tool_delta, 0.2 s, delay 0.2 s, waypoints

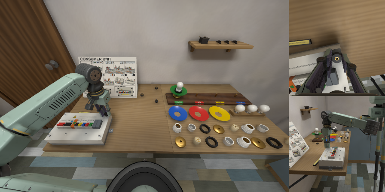R -215 431 338, 0 100 0, 97 0 -23, 24. Base. Head 0 42. Camera 519, 0 67 74, 100 0 0

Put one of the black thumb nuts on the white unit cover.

R501501502500500500510 B500500500 E496500
